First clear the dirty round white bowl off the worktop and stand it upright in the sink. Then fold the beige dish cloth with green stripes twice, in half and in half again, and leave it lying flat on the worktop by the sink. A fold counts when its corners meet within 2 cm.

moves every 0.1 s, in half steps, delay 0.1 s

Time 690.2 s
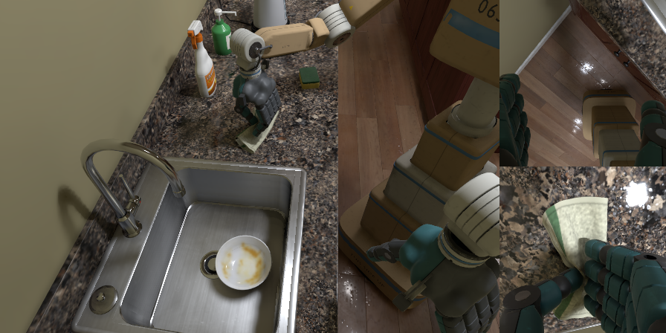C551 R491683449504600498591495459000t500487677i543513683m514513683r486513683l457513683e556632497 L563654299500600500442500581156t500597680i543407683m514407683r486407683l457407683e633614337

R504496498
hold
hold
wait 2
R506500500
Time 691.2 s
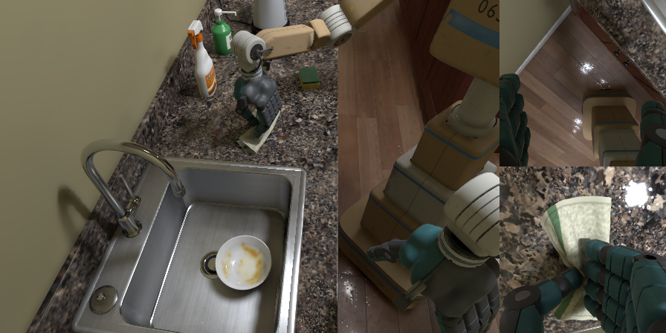C551 R491685449504600498591495459000t500487677i543513683m514513683r486513683l457513683e557632497 L563654299500600500442500581156t500597680i543407683m514407683r486407683l457407683e633614337

R506506500
R506504500
R504504501
R503504500
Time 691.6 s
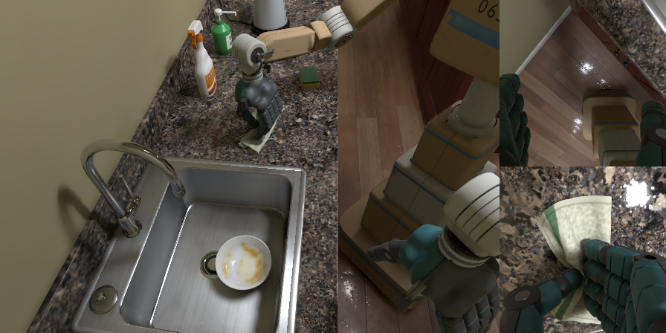C551 R492687449504600498591495459000t500487677i543513683m514513683r486513683l457513683e558633496 L563654299500600500442500581156t500597680i543407683m514407683r486407683l457407683e633614337

R503504500
R503504500
R503496500
hold
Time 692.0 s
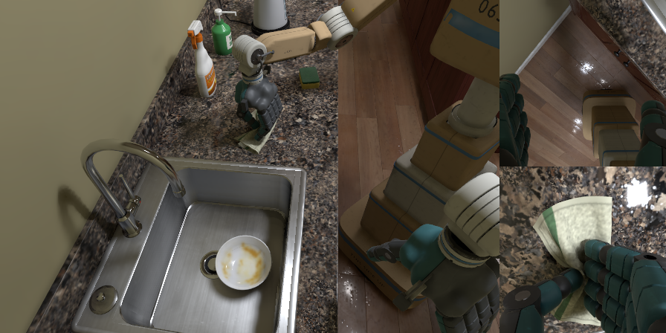C551 R492687449504600498591495459000t500487677i543513683m514513683r486513683l457513683e558633496 L563654299500600500442500581156t500597680i543407683m514407683r486407683l457407683e633614337

hold
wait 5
R501498501t500511496i500494498m500494498r500494498l500494498
Rt500509496i500495498m500495498r500495498l500495498
R503500500t500508497i500496498m500496498r500496498l500496498
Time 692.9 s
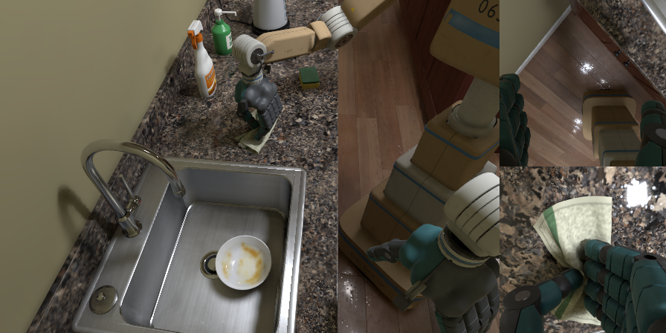C551 R492687449504600498591495459001t500487677i543514683m514514683r486514683l457513683e558633496 L563654299500600500442500581156t500597680i543407683m514407683r486407683l457407683e633614337

Rt500507498i500496499l500496499
Rt500506498m500496499r500496499
Ri500496499l500496499
R506500500500500503500t500504499i500497499m500497499r500497499l500497499
R510500498503500506500t500502500i500498499m500498499r500498499l500498499
R513498498
R511498497t500499501i500501500m500501500r500501500l500501500
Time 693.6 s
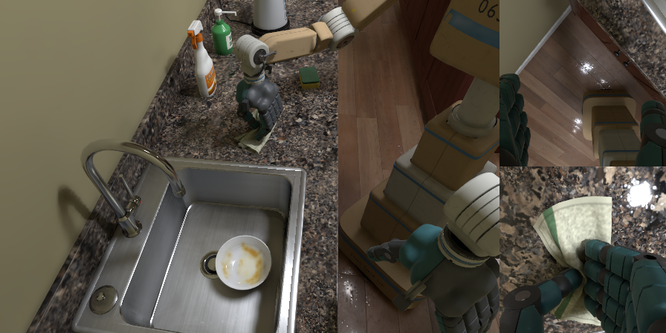C551 R492687449502600499591498459002t500486678i543513683m514513683r486513683l457513683e559634496 L563654299500600500442500581156t500597680i543407683m514407683r486407683l457407683e633614337

R510498498t500494502i500504500m500504500r500504500l500504500
R510500498t500493502i500504500m500504500r500504500l500504500
R510502498t500491502i500506500m500506500r500506500l500506500
R507502498499500499500t500492502i500505501m500505501l500505501
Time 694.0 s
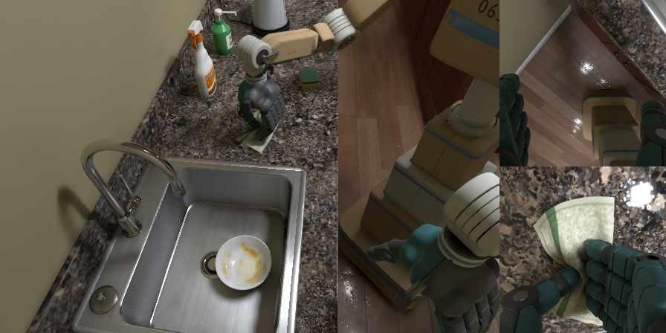C551 R493688448502600499591498459011t500481680i543517683m514517683r486517683l457517683e560635496 L563654299500600500442500581156t500597680i543407683m514407683r486407683l457407683e633614337

R507500498t500493501i500505501m500505501r500504501l500505501
Rt500495501m500504501r500503501l500504501
Ri500503501
hold
